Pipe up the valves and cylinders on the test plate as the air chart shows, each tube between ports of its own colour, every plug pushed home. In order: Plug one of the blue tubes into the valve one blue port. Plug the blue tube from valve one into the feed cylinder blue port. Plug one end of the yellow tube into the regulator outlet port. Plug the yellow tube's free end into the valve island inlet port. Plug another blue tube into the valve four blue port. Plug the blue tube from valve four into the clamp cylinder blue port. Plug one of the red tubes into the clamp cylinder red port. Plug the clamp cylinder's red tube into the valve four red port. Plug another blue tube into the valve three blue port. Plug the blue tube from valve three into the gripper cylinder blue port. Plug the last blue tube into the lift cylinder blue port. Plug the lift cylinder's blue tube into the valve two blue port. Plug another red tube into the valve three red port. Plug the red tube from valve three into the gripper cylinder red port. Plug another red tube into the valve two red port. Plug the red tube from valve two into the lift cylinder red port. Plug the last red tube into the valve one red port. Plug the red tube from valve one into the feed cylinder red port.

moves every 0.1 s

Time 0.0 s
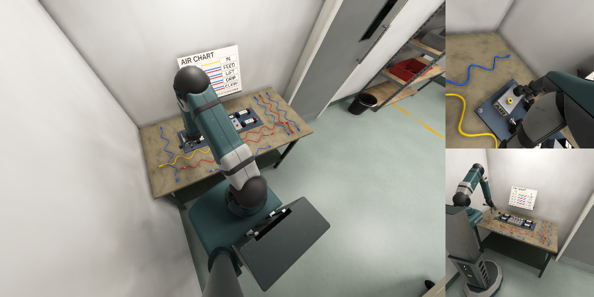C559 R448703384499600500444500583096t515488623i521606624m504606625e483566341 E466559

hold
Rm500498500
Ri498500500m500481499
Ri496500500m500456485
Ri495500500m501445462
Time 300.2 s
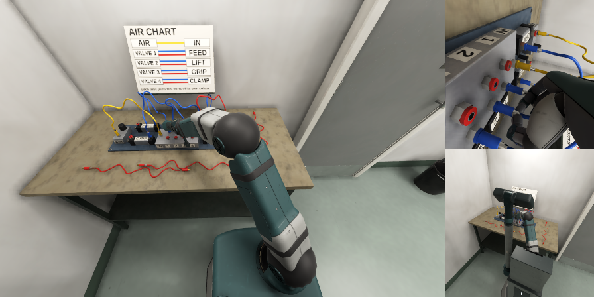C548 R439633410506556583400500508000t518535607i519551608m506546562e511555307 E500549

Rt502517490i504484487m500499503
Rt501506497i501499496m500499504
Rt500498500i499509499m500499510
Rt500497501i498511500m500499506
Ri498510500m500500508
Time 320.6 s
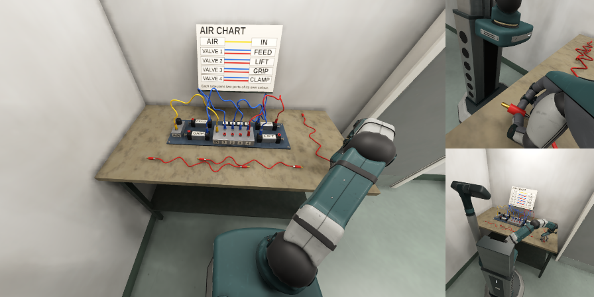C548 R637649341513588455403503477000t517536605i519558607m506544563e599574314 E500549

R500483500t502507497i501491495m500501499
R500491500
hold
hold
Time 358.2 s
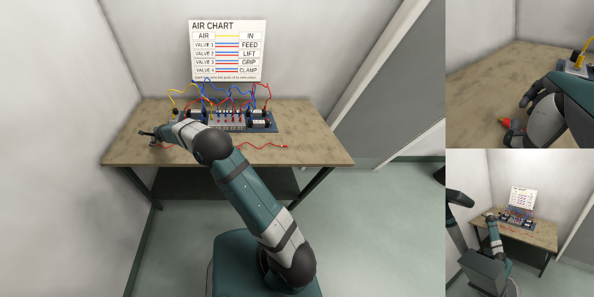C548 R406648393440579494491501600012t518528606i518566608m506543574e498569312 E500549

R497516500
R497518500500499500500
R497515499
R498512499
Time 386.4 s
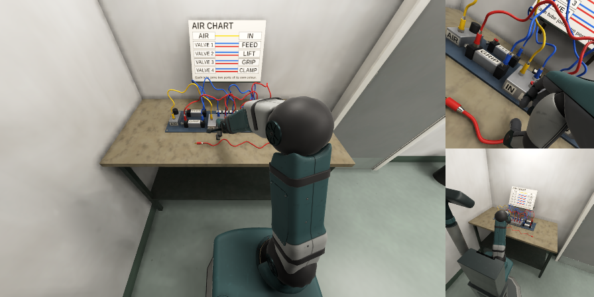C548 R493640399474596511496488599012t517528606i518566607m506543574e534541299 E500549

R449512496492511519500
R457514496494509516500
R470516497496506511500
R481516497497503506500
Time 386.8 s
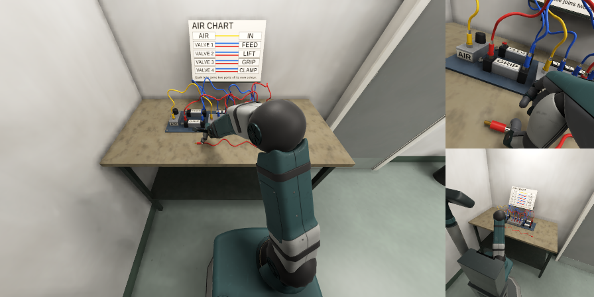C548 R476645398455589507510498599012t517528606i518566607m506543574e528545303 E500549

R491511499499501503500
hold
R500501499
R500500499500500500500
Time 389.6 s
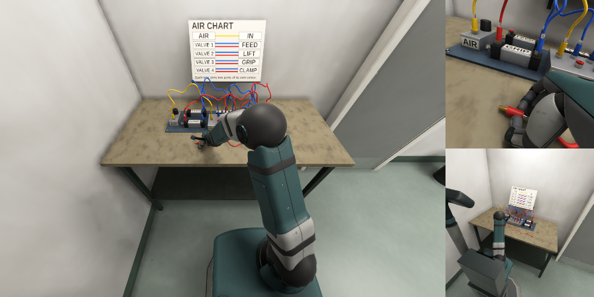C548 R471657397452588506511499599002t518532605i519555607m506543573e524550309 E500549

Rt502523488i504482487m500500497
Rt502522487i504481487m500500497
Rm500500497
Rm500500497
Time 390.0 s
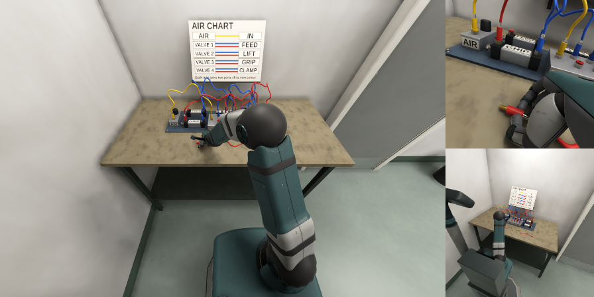C548 R471657397452588506511499599001t519534606i519556608m506543568e524550309 E500549

Ri504480485m500500497
hold
R500497501m500500497
R500489500
R500481500t502519488i504481487m500500497
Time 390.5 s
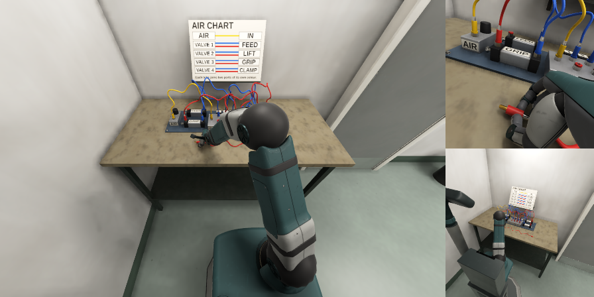C549 R471655397452588506511500599000t518534606i519556608m506543565e524549308 E500549

R500475500t501515491i503484490
R500476500t500511494i502488493m500501497
R500480500t500509495i502490494
R500487500m500502499
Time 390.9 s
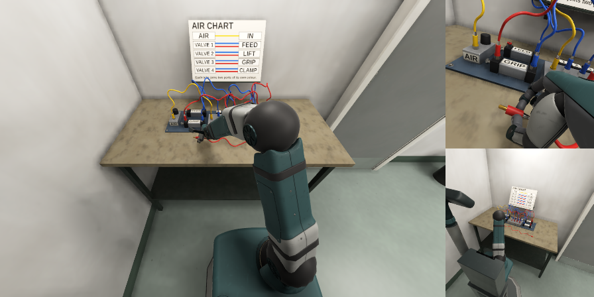C548 R471645397452588506511499599001t518534606i519556608m506544562e526546304 E500549

hold
R500499500
hold
hold
R503493502502498498500
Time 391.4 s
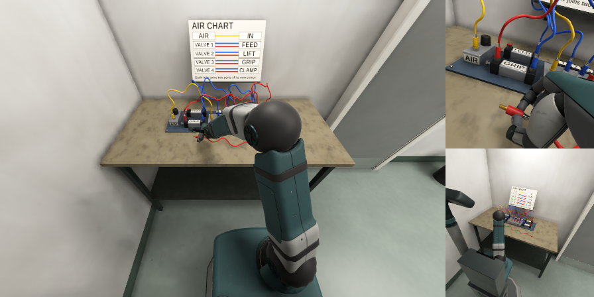C548 R471645397452588506511500599002t518534606i519556608m506546562e527545303 E500549

R506483504504494494500
R513477507508488487500
R519479509513482481500
R523484511516479477500
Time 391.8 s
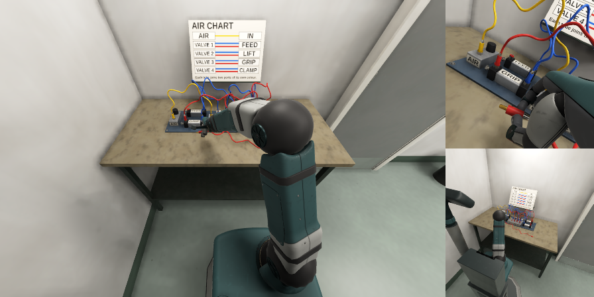C548 R478637400469595511490485598002t518534606i519556608m506546562e530543300 E500549

R525488512517479475500t501511494i502489493m500500501
R524489512517479475500t502513493i503487492
R523490513517479474500t502515491i503485490
R521491514517480474500t502517489i503483488
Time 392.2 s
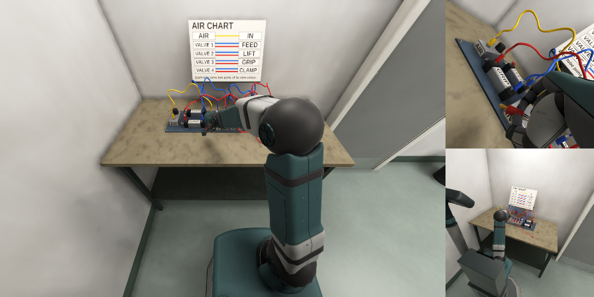C548 R487633405495596527458473587002t519534606i519556608m506546563e532542299 E500549

R518490516518480473500t502519488i504482487
R516491519518481473500t502521487i505480485
R514491523517482472500
R511493528516483472500
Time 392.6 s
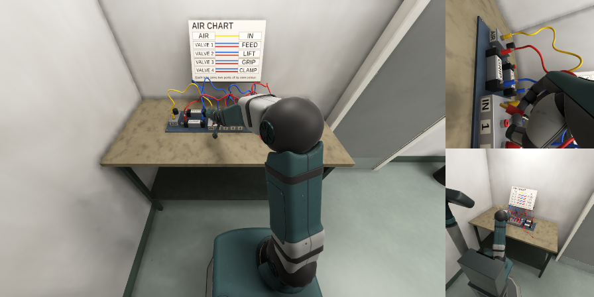C548 R495628415521581554424479562001t519535606i519556608m506546563e533542300 E500549

R508495532517483472500
R506499535515486474500
R506504535512489478500
R505508530508493485500
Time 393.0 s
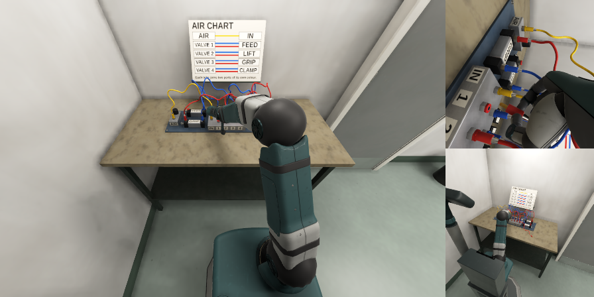C548 R498627430533560573410497543001t519535606i519556608m506546563e532547308 E500549

R505510523505497492500
R504508514
R502504506501500499500t501517490i504483488m500500499
Rt500513493i503486491m500500498
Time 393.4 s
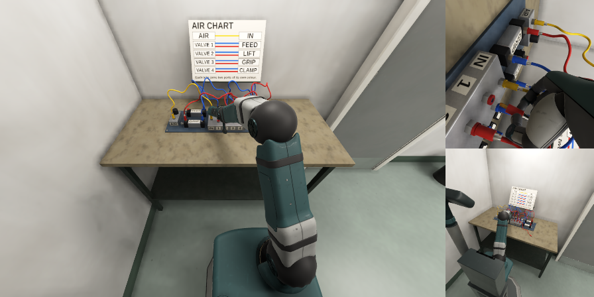C548 R499630435535556575409500542001t519535606i519556608m506546562e531551313 E500549

Rt499509496i502490494
Rm501500500
Rm500500501
hold
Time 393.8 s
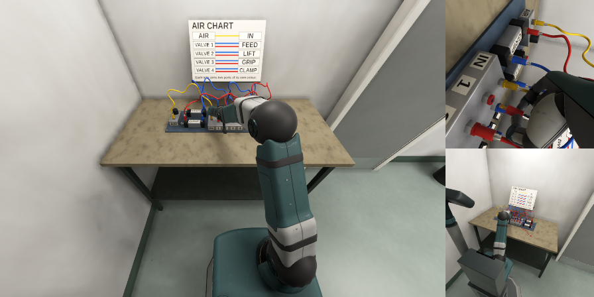C548 R499630435535556576409500542002t518534606i519556608m507546562e531551313 E500549

hold
hold
hold
hold
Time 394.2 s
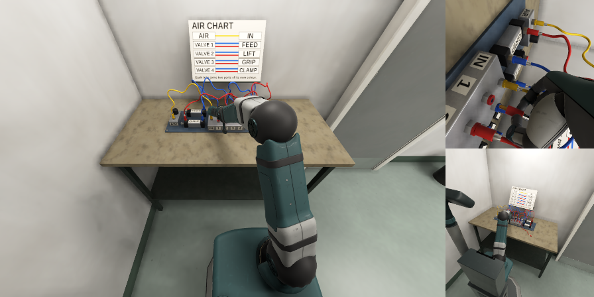C548 R499630435535556576409500542002t518534606i519556608m506546562e531551313 E500549

hold
hold
hold
hold
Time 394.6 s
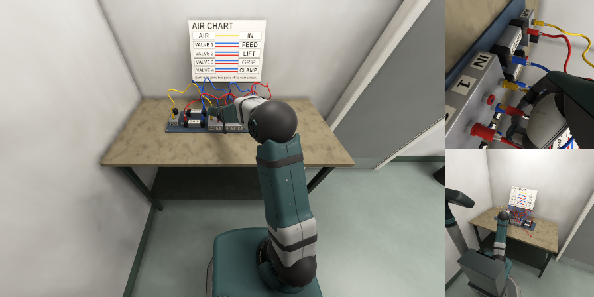C548 R499630435535556576409500542002t518534606i519556608m506546562e531551313 E500549

hold
hold
hold
hold
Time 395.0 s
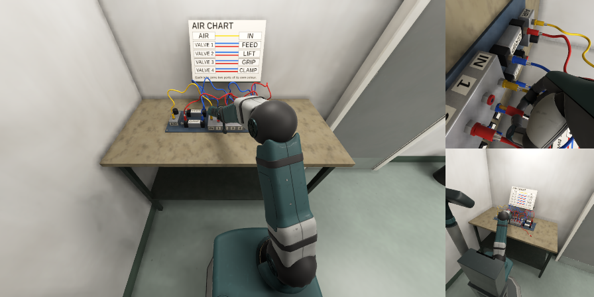C548 R499630435535556576409500542002t518534606i519556608m506546562e531551313 E500549

R498505500
R497509500
R497511500
R499509499500500500500
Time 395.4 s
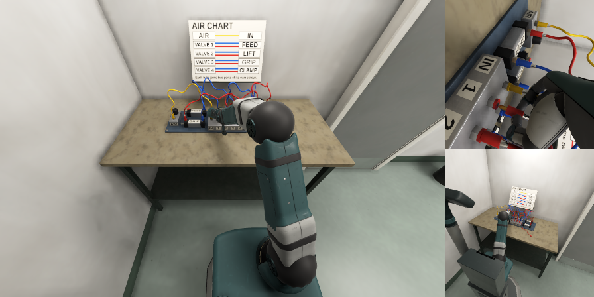C548 R498633435534556576409500541002t518534606i519556608m506546562e530553315 E500549

R499508498
R499506497t501511494i502489493
hold
R500502498t501513493i502486491
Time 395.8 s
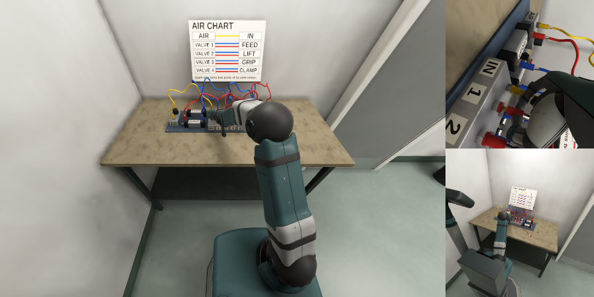C548 R498635434534556576409499541002t518534606i521557608m506546562e530553315 E500549

Rt502515492i501484489
R501502499t503517490i502482487
Rt503520488i503480485
R501506500t503521487i504479484
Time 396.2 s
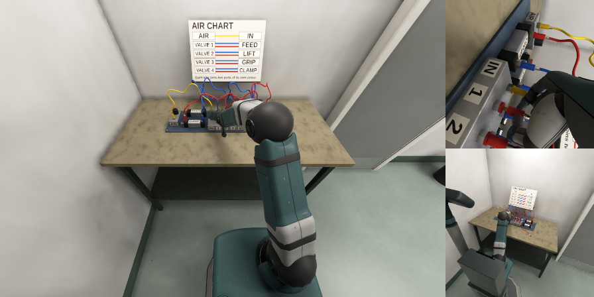C548 R498635434534556576409499541002t517535606i518557608m506546562e530553315 E500549

R501510499t504521487
R501514499
R502514498
R502513499499500499500
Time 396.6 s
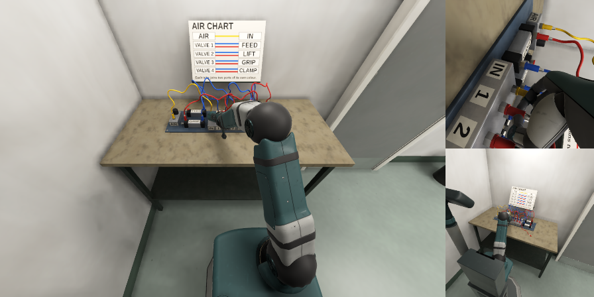C548 R498637434534555576409499541001t517535606i518557608m506546562e529554316 E500549

hold
hold
hold
hold
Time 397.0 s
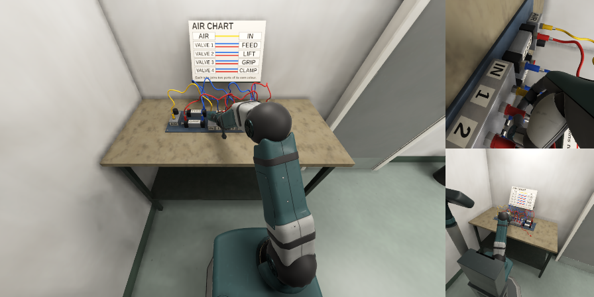C548 R498637434534555576409499541001t517535606i518557608m506546562e529554316 E500549

hold
R501503500
R500498500
R500497500
hold
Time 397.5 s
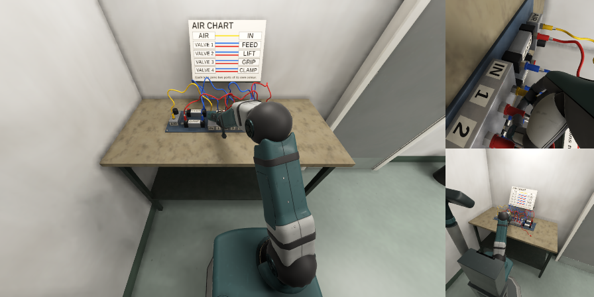C548 R498637434534556576409500541001t518535606i519557608m506546562e530554315 E500549

hold
Rt501511494i502488493
Rt499500500i500499500
Rt499498500i499502500
Rt499496500i498503499
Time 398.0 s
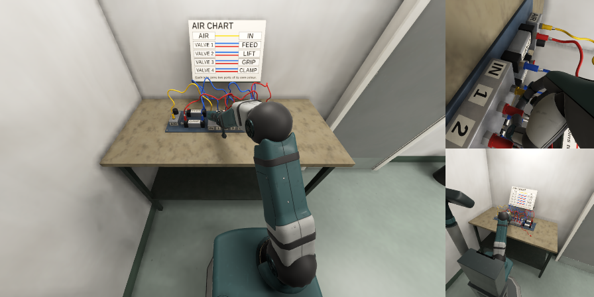C548 R498637434534556576409500541003t518534606i520558609m506546562e530553316 E500549

Rt499493500i499508499m500499503
Rt499493501i498508499m500498507
Rt499498500i498505499m500498508
Rt500501500i499501500m500499507
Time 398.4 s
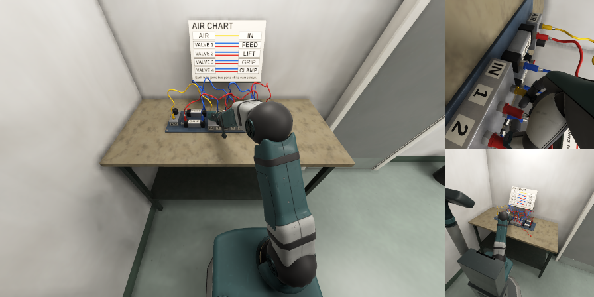C548 R498637434534556576409500541013t517527607i518566608m506544568e530553315 E500549

Ri500499500m500500505
R500501500m500500504
hold
hold
Rm500501502
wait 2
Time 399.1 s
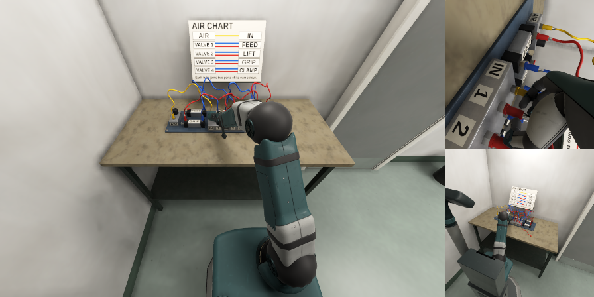C548 R498637434534556576409500541011t518529606i517565608m506543574e530553316 E500549

R496498491500499500500
R492494482500498500500
R489486475500497500500
R489480473500497500500
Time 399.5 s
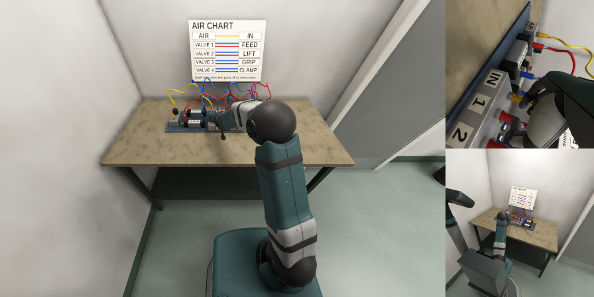C548 R495634428532556577408500539011t517529606i518565608m506544575e530550311 E500549

R492479472499498500500m500500499
R498480471497499501500
R513484468493503502500
R528487465489507503500
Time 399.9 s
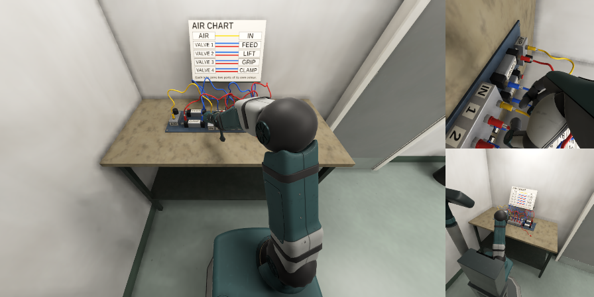C548 R495626415530559575407500538011t517529606i518565608m506544574e533542299 E500549

R538490464487510504500
R543491464486511504500
R546493464486512504500
R546492464486513503500
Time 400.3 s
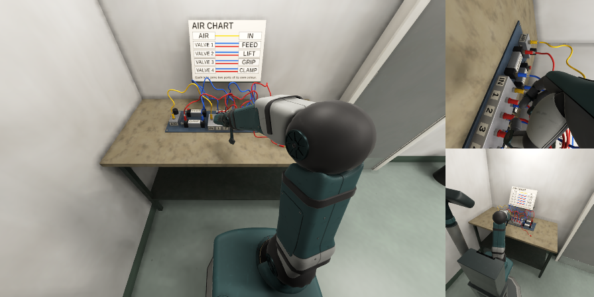C548 R511623400536573558414503550011t517529606i518565608m506544574e540535285 E500549

R547492465485514503500
R547492465485514503500
R548493464485515502500
R548492464486515502500
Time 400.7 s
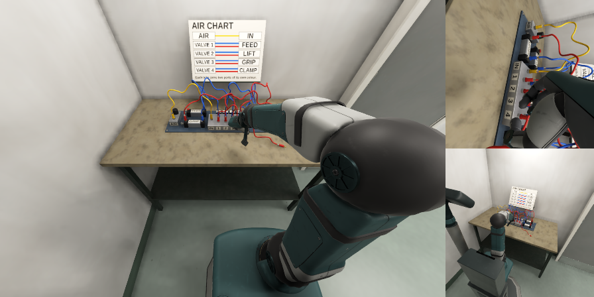C548 R529621384542584535424511565011t517529606i518565608m506544574e545532272 E500549

R548491464486515502500
R547492464486516502500
R548492464485517502500
R548491464486517502500
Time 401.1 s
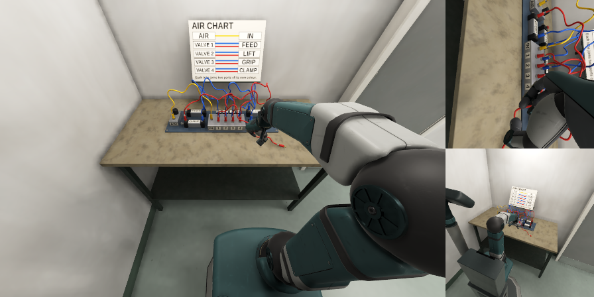C548 R545618370544589513437520575011t517529606i518565608m506544574e547531261 E500549

R548491464486517502500
R546492465487517502500
R539494472489514502500
R529495480492510501500
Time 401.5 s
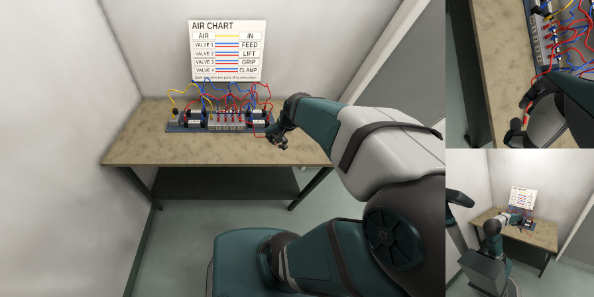C548 R561615355540591487454532583011t517529606i518565608m506544574e546532255 E500549

R518497489495505500500
R509499496498502500500
hold
hold
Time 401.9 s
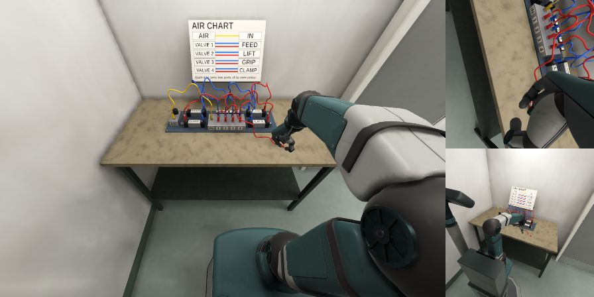C548 R567614350538590480459536584011t517529606i518565608m506544574e546532255 E500549

hold
hold
B504500500
B516500500
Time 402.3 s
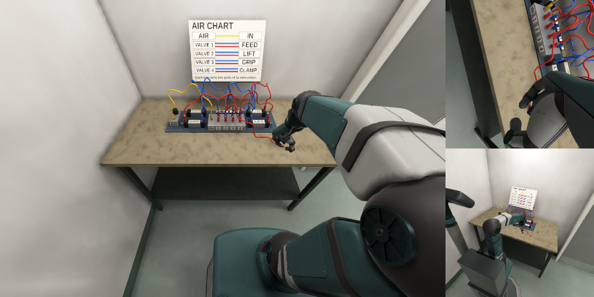C548 R567614350539590480459536584011t517529606i518565608m506544574e546532255 E500549

B533500500
B547500500
B554500500
B552500500
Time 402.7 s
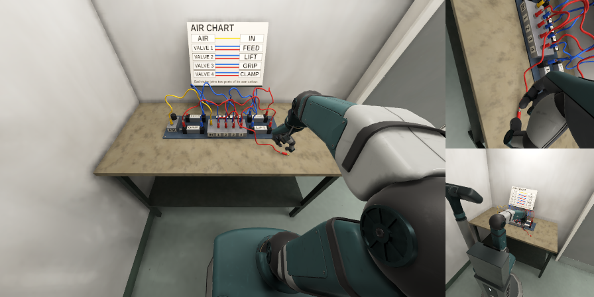C548 R567614350539590480459536584011t517529606i518565608m506544574e546532258 E500549

B544500500
B531500500
hold
hold
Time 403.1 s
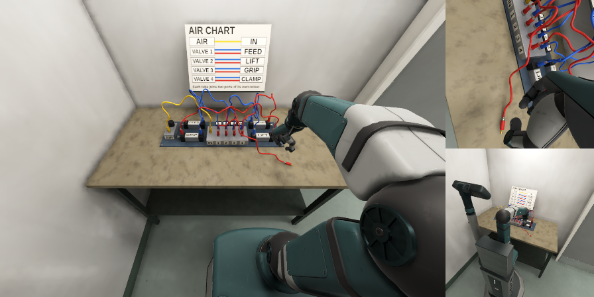C549 R567614350539590479459537584011t517529606i518565608m506544574e546532254 E500549

hold
hold
hold
hold
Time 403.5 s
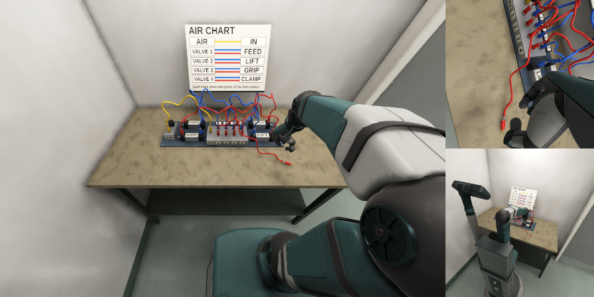C549 R567614350539590479459537584011t517529606i518565608m506544574e546532255 E500549

R500500500499499500500t500499500i500501500
R502505502495491498500
R505510504490482496500
R507514506486475495500
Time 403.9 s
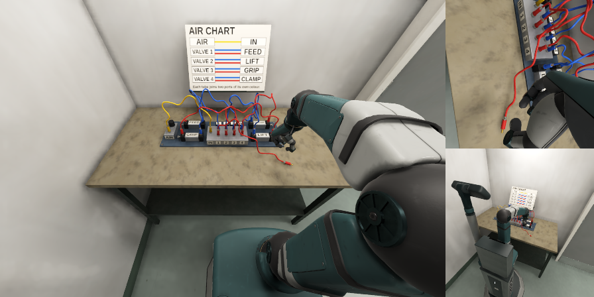C548 R568616351544587479451543576012t517528606i518566608m506544574e547531259 E500549

R508516506484471496500
R509517505484470498500
R510517505484469499500
R510517505485469501500
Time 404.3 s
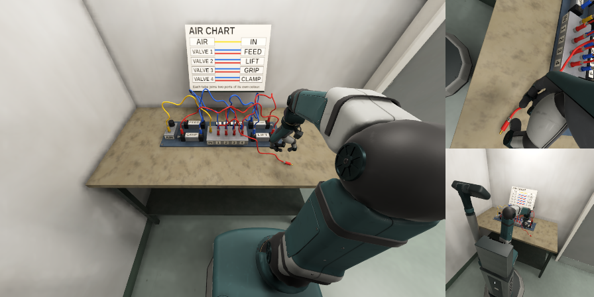C548 R572622353556581481428559538012t517528606i518566608m506544574e550532274 E500549

R510517505485469503500
R510516505485469505500
R511515505485469506500
R510515505486470508500
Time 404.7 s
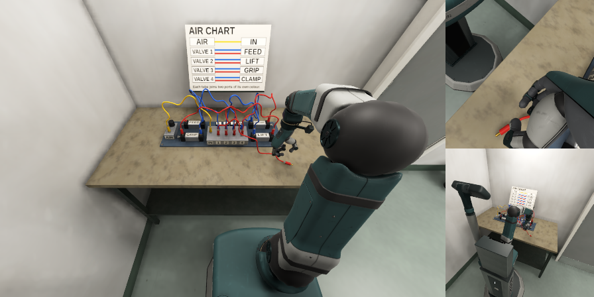C548 R577629356558581489418557490012t517528606i518566608m506544574e553536288 E500549

R510515505486470510500
R509514506487470512500
R509513507487471514500
R509513507488472516500
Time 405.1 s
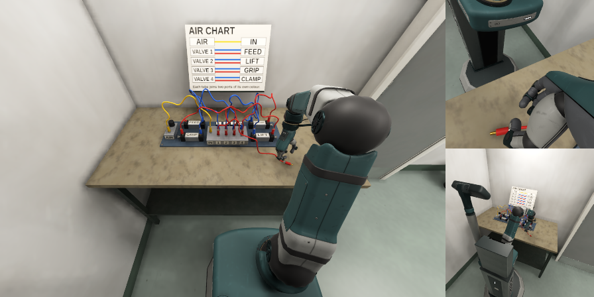C548 R581635358546589496424537447012t517528606i518566608m506544574e557542300 E500549

R509514507488473518500
R509517508489474519500
R508519508490476520500
R505521506493483515500
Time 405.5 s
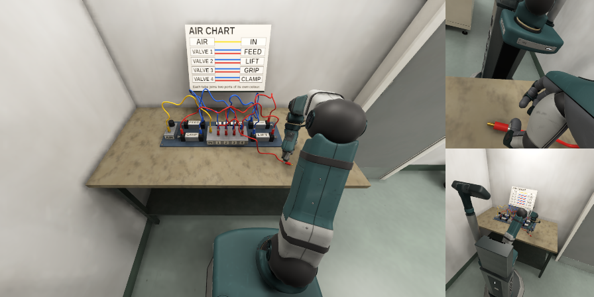C548 R584641361526596494440512421012t517528606i518566608m506544574e563551313 E500549

R502521503496490509500
R500513501499496504500
R500505500
hold
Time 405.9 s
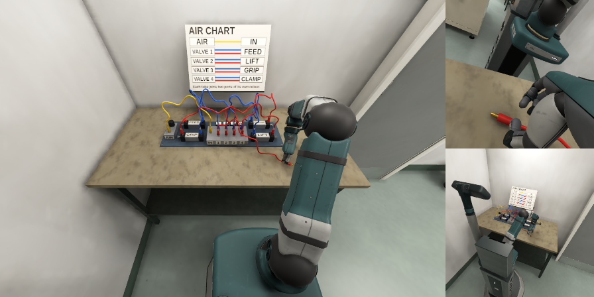C548 R584648362515599492451500413012t517528606i518566608m506544574e564555317 E500549

hold
R500507500
R501514499500501500500
R501517499
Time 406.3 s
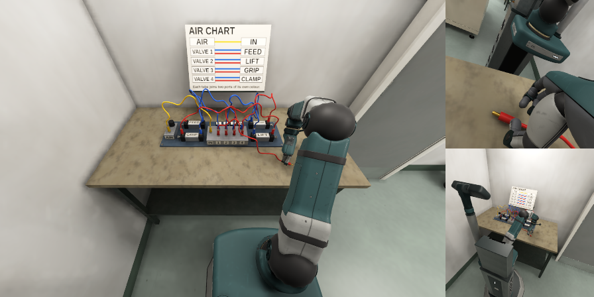C548 R584650361515599492450500413012t517528606i518566608m506544574e565556318 E500549

R501516499500501500500
R501513499
R501510500
R500505500
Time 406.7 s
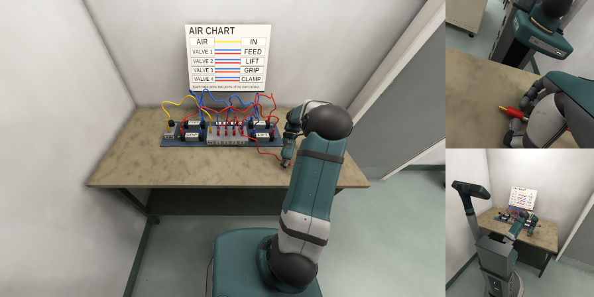C548 R585656361515598492449500414012t517528606i518566608m506544574e566558320 E500549

hold
hold
R500500500
Rt500505500i500495500
hold
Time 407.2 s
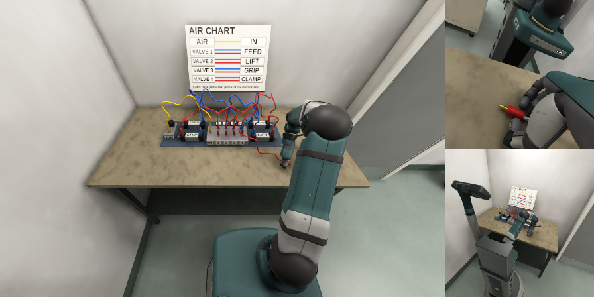C548 R585656361515598492450500414012t517528606i518566608m506544574e566558320 E500549

Ri500495500
Ri501495500
Rt500501500i501495500
Rt500502500i501495500
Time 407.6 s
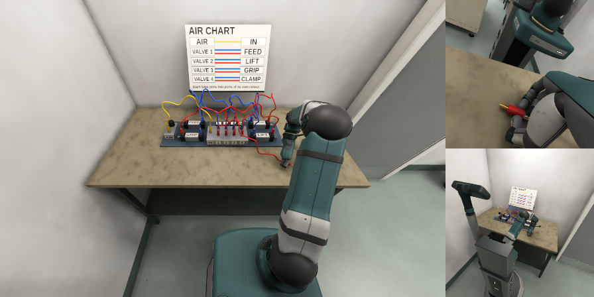C548 R585656361515598492450500414004t517533607i518559608m506544574e566558320 E500549

Rt500502498i500496498
Rt501511494i502489493m500500498
Rt503519488i504483487m500500497
Rt503520488i504482487m500500497
